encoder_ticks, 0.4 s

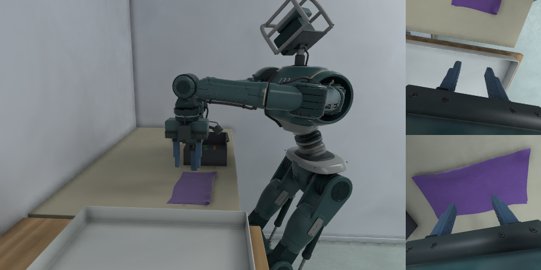R joints 90 -6 -96 66 -87 85 91, 471 96 911, -1 -1 -100, 35 94 -1, 66. L joints 98 49 -92 75 -86 96 95, 544 336 1003, 0 0 -100, -93 36 0, 46. Torso joints 375. Base. Camera 686 1105 1284, -23 -94 -25, -97 23 0
3072,1985,953,2797,1055,3011,3087,66,3166,2602,1002,2899,1069,3137,3129,46,375,0,0,2048

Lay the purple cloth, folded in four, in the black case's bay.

3006,1973,911,2762,1015,2950,3065,66,3166,2602,1002,2899,1069,3137,3129,46,375,0,0,2048
